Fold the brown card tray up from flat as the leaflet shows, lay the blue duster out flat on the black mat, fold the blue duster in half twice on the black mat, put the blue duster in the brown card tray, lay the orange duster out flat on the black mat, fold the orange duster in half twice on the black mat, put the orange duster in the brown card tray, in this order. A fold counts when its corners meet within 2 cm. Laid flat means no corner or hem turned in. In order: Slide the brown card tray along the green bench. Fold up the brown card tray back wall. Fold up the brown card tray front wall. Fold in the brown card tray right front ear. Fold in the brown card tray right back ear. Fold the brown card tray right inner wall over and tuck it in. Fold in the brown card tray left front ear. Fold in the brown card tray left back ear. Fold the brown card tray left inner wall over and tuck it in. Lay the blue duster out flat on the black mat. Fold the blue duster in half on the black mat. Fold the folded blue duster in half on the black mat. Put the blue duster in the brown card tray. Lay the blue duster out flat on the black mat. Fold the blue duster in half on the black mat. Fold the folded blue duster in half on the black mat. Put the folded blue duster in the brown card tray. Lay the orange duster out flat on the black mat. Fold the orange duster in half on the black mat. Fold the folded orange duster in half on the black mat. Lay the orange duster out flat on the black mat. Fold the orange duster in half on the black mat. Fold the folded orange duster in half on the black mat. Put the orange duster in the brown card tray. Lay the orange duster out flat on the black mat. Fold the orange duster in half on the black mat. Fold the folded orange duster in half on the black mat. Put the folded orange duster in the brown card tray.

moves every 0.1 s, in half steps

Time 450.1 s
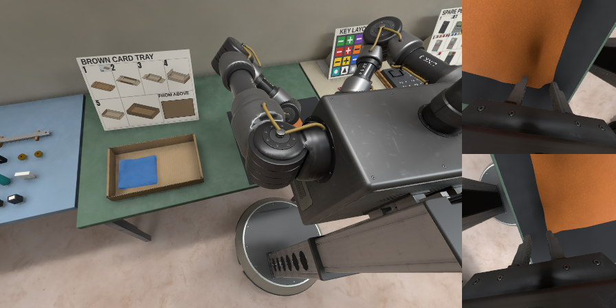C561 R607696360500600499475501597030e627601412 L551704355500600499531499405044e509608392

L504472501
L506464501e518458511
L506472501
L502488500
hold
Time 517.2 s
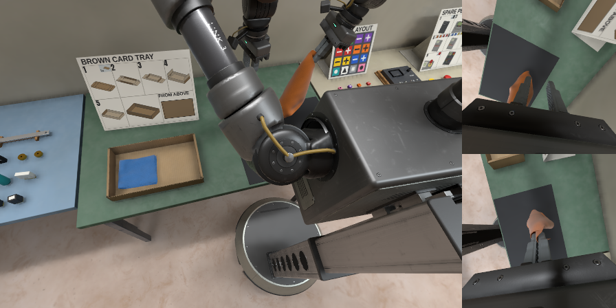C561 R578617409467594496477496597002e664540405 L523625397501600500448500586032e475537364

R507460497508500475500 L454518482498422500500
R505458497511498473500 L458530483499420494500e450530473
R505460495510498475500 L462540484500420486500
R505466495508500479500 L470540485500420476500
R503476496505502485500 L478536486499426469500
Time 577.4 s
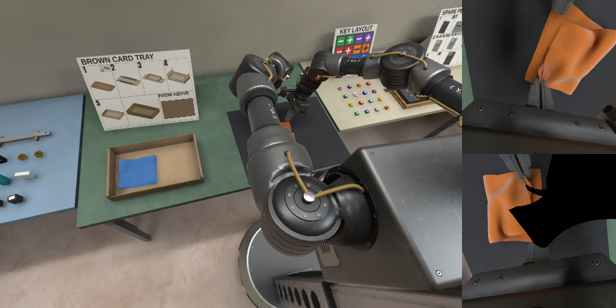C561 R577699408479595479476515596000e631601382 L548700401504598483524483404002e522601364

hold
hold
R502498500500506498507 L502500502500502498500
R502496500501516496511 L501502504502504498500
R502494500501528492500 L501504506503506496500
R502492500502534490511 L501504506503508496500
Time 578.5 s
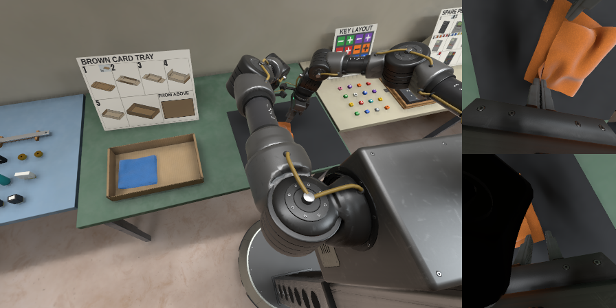C561 R578697408484598489517513598026e633601383 L548701403507599487514486402002e520601364

R503502492502538488503 L501502504503506496500
R499504492502538486500
R499504492502540488504
R500504490504540489500 L500500500
R502504490504538489500
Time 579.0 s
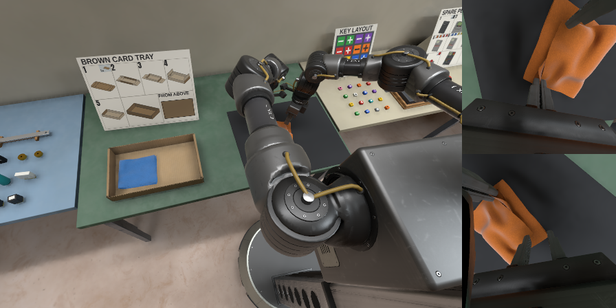C561 R578698406493600496553507584033e631603382 L548702404509599488510487401002e520602364

R500504490502530490500
R501504494501522492500
R501512496501512496500
R500518498500506498505
R500522500
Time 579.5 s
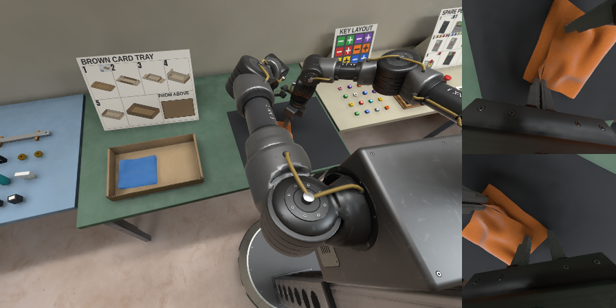C561 R578701405498600498567503574033e628605380 L549702404509599488510487401002e520602364

R500520500
R500516500500498500497
R500512500
hold
hold
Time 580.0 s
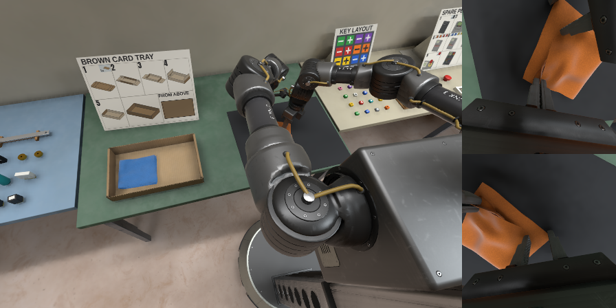C561 R578704405498600498567503574035e627608379 L549702404509599488510487401002e520602364

hold
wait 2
R502502502500500500495
R504502503500500500490
R503500505e502494502
R505500505500500502490
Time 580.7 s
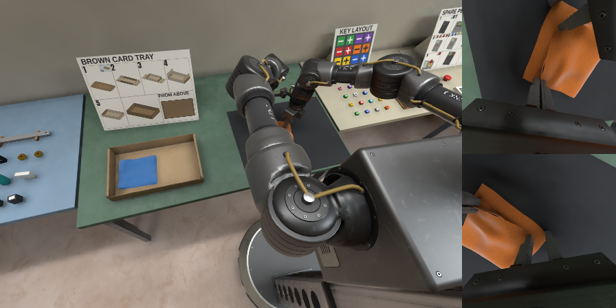C561 R579704405497600498567503574024e627607379 L549702404509599488510487401002e520602364

R505500505498500502494
R505502505498500502490
R505502505
R505500505498500502496
R505500505
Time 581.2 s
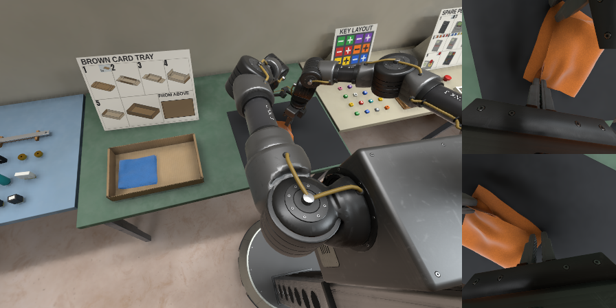C561 R580704407496600496567506574010e628607380 L549702404509599488510487401002e519602364

R503500505498500502497
R504500503498500502500
R504500503497500504503
hold
hold
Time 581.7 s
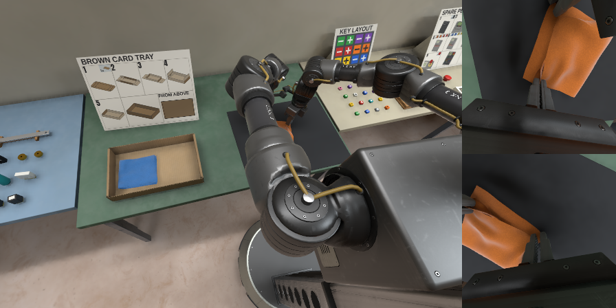C561 R581704407494600494567508574007e629607380 L549702404509599488510487401002e519602364

hold
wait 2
R500494500 L499500504499500506514
R500488500500500500505 L500500510498502512500
R500484500502494500500 L502500514
R502484500502486502514 L502500514499502504506
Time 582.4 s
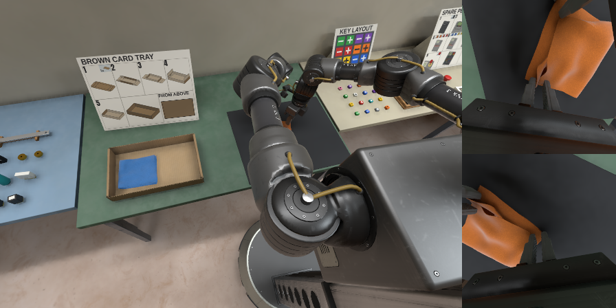C561 R581702407494600495566508575012e630606381 L549702406504599487510487401016e526602364

R500482500505474505500 L500498512504504503500
R498478500507468507509 L498494512506506501503
R497478495507464507500 L499488508506506501500
R501482492507462507509 L500484502504502501511
R500488488507462509500e529478511 L501478496502504498500
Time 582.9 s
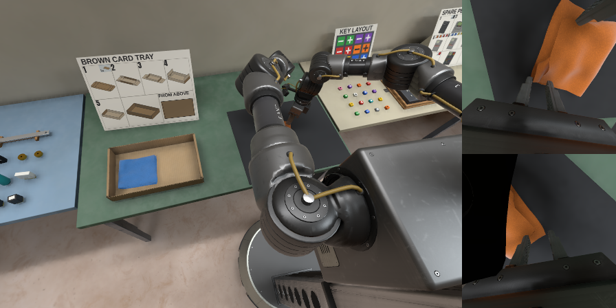C561 R580698407490599498543506590039e636602383 L549700408502599490507490401032e526601365

R502490486507464509509 L500476490504508499515
R499492484507462509500 L499480484509516497500
R501494484507464507504 L498488475511520496509
R498494486505470507500 L496492477509518495500
R500496488503478505500 L497496481507512495500
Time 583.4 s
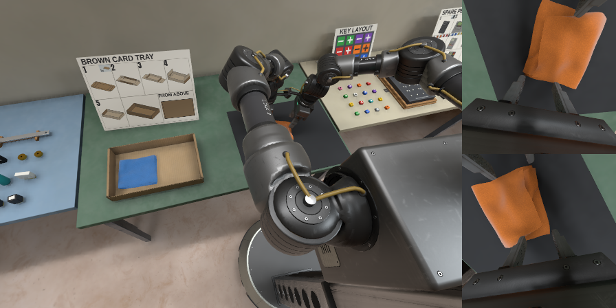C561 R580696403483599499514503599052e643598385 L548696404504600496495496400055e514595364

R501498494504488503500 L500498490503506496500
hold
R500500500500500500500 L500500500500502500500
hold
hold
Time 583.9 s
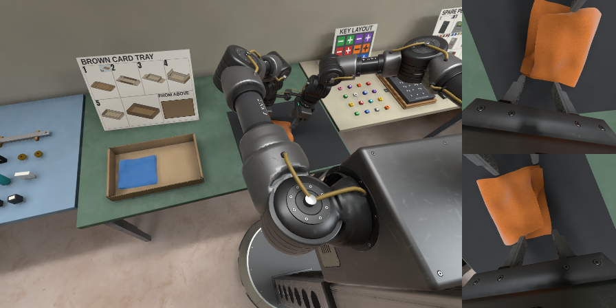C561 R580696402482598500508502600052e644598386 L548696403505600498491498400055e511595363

R513496494 L504500503500500502491
R526492488 L509500508501500504474
R544484479 L514502514501500506500
R555480473 L517506519501500506487
R560480468500498500500 L515512519501500506500
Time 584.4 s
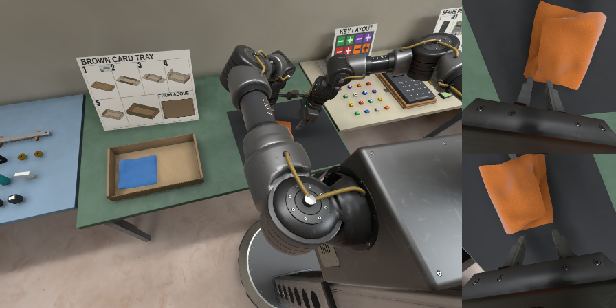C561 R586694399483598500509502600052e653596387 L550696405502600498491498400025e517595364

R557480463500498500503 L512518514
R554482456500496500500e560482502 L507518509
R551484452500494500500 L505516507
R545490447500490500495 L501518504
R542492442500490502493 L502522500
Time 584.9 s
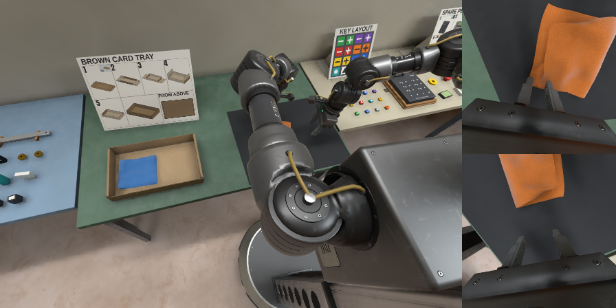C561 R601689388482598500504501600055e668592387 L552701408500600498491498400025e523599365

R539494440500488502500 L500522500
R537496439500488502500e535496496 L500516502500500500495
R535498437500486500500 L500510502
R535498437500486500497 L499504504500500500490
R533498437500486502507 L499502504
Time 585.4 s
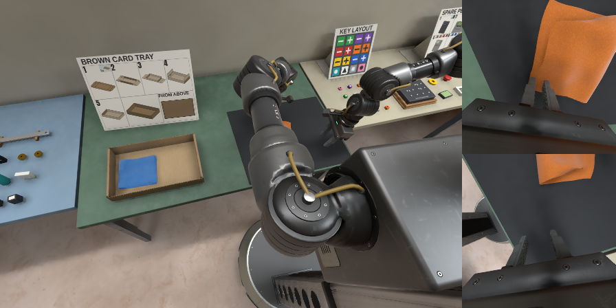C561 R610688373481598498493500600045e677592386 L552704408500600498491498400015e525602364

R533498437500486502500 L501502506500500500496
R533498437500486502500 L501502506
R531498436500486500496 L501502506498500502497
R531500434500486500500e511506498 L499502506
R527500436500486500500 L499504506498500500497
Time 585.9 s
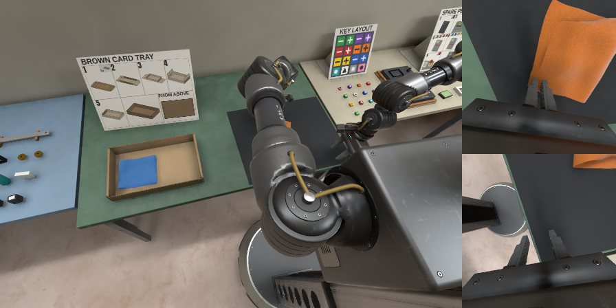C561 R617687358480598497483500598041e682594385 L552704409500600497491497400007e528603364

R523500447500490502500
R517500460500492500500 L499506504500500500504
R510500479
R503500494
hold
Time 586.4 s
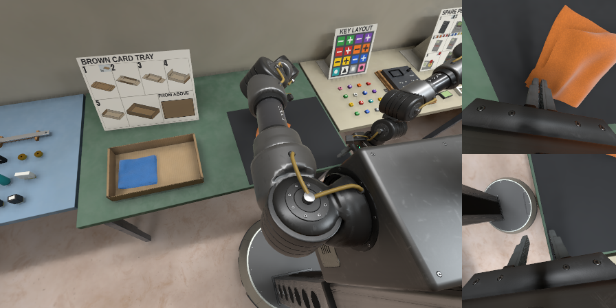C561 R622687348480598496476499597041e682596385 L552704410500600497491497400004e529603364

hold
hold
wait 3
L498496500
L498488498
L501476496
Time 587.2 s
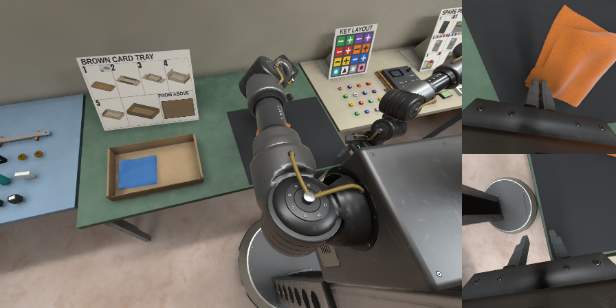C561 R622688348480598495476500597041e682596385 L552704410500600497491497400004e528602365

L503466492500500500518
L505462485
L506464479
L505478483
L501490492
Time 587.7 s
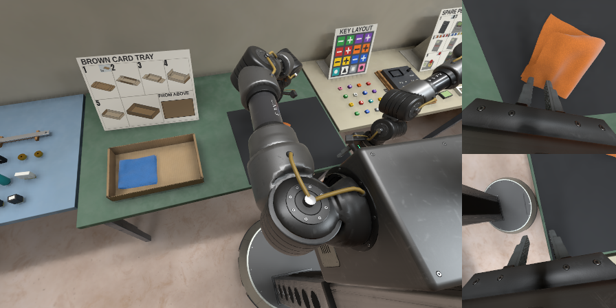C561 R622687348480598495476500597041e682596385 L553695407500600497491497400022e522596365

hold
L500500500
hold
hold
hold
L505500495500504500505
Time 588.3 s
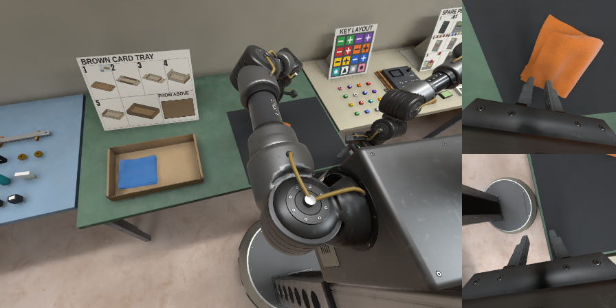C561 R622687348480598495476500597041e682596385 L553695406500600497491497400022e522596365

L514502488502508500516
L523502482504514499500
L528504476504520499522e498490502
L529510474504520499500
L526518476502514500500
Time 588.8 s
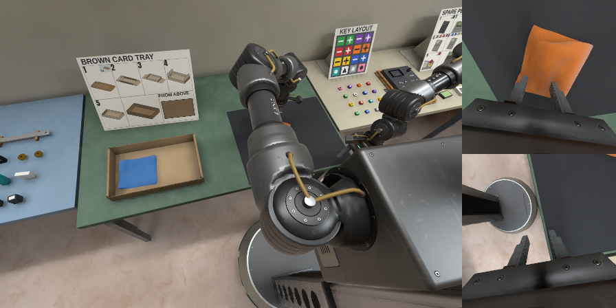C561 R622688348480598495476500597041e682596385 L558696402500600499479499402045e522594365

L519522485502508500500
L510522491
L503524494
L501524496
L500524498
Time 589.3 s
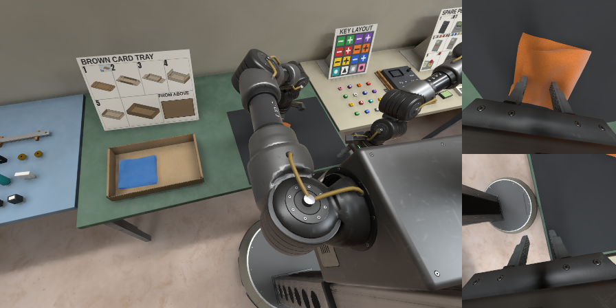C561 R622687348480598495476500597041e682596385 L561702399500600500475500403045e524598365

L500520500
hold
L500506500
hold
hold
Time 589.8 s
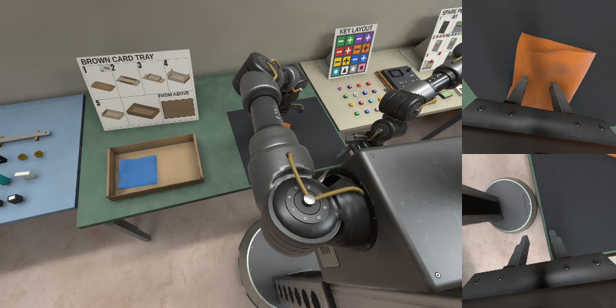C561 R622687348480598496476499597041e682596385 L561704399500600501475501403045e524600365

L499506494498498500500
L500506486498496500500
L500506476498492500500
L500506465498488500500
L499506455498486500500
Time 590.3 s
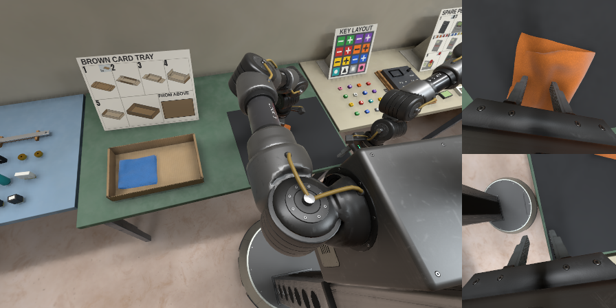C561 R622687348480598495476500597041e682596385 L561704395500600501482501402045e521600364

L501508447498484500500
L499506443498482500500
L499506443498482500500
L499506443498482500500
L501506443498482500500e481508493
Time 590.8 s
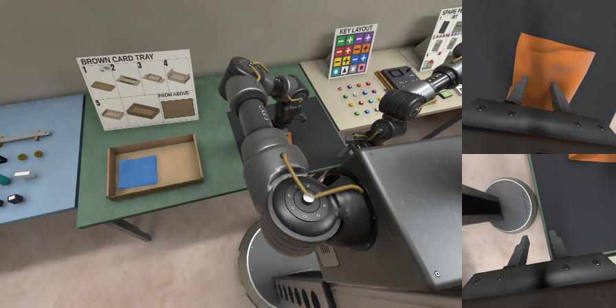C561 R622687348480598495476500597041e682596385 L562704382500600501496501400045e514602363

L501506443498482500500
L501506443498482500500
L499506445498482500500
L499506445498482500500
L499506443498482500500
